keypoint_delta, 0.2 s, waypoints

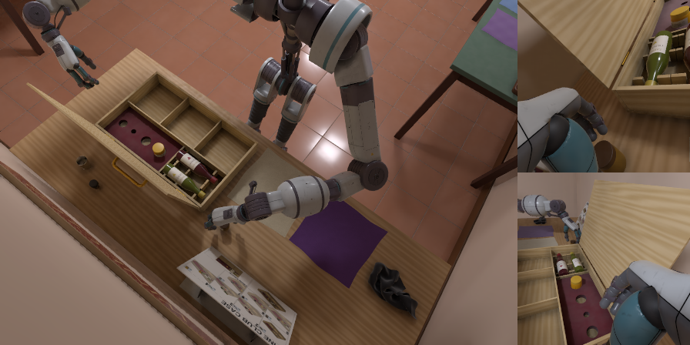R -571 1113 888, 41 91 10, 23 0 -97, 60, tips 21 18 153, 30 98 155, 6 98 155. L -32 1319 356, 0 100 0, 99 0 15, 65, tips 21 -15 153, 30 -101 155, 6 -101 154. Base. Camera 2197, 7 91 40, 100 -8 0

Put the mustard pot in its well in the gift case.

R500500500t500500500i500500500m500499500 L500506501495500500504500501t500500500i500500500m500500500 B500500500
